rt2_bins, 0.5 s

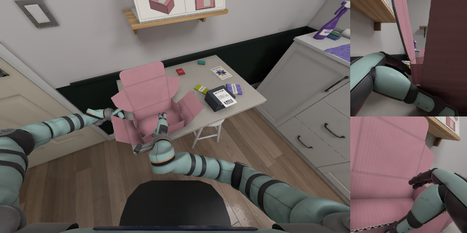R 417 84 847, 49 36 -79, 86 -30 40, 81, tips 12 -12 102, 18 89 104, 4 89 105. L 496 211 796, -26 -85 -46, -73 48 -48, 80, tips 41 25 93, 18 -68 105, 3 -68 105. Base. Head 0 47. Camera 159 2 1314, 55 0 -84, 0 -100 0

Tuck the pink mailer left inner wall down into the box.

0 129 128 127 126 126 127 0 128 130 128 128 128 128 128 128 128 127 128 127 128 128 128 24 128 127 129 129 130 128 128 128 128 128 128 128 128 128
